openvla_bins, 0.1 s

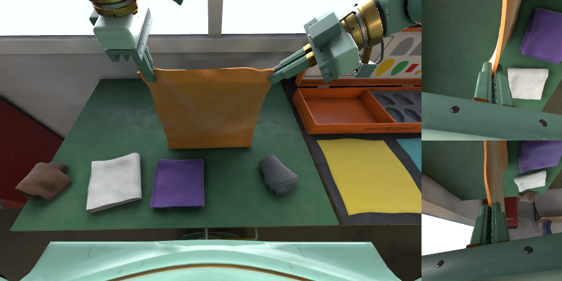R 138 -140 328, -71 27 64, -2 91 -40, 4. L -130 -142 326, 0 41 91, 0 91 -41, 3. Base. Head 0 57. Camera 1278, 0 -54 -84

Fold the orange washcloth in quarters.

127 132 119 129 128 129 13 128 132 119 128 128 128 0 128 128 128 128 128
